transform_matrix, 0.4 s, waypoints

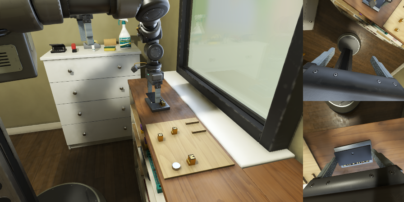R 565 -106 57, -1 0 -100, 21 98 0, 103. L 315 -35 323, 0 0 -100, 0 -100 0, 110. Camera 172 -784 424, 44 78 -45, 87 -50 -2
right matrix: -0.978 0.206 -0.007 0.565 0.206 0.978 0.001 -0.106 0.007 0.000 -1.000 0.057; gripper: 0.103
left matrix: 1.000 0.001 0.000 0.315 0.001 -1.000 0.000 -0.035 0.000 0.000 -1.000 0.323; gripper: 0.110

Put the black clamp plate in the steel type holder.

right matrix: -0.978 0.209 -0.005 0.564 0.209 0.978 0.003 -0.105 0.006 0.002 -1.000 0.052; gripper: 0.093
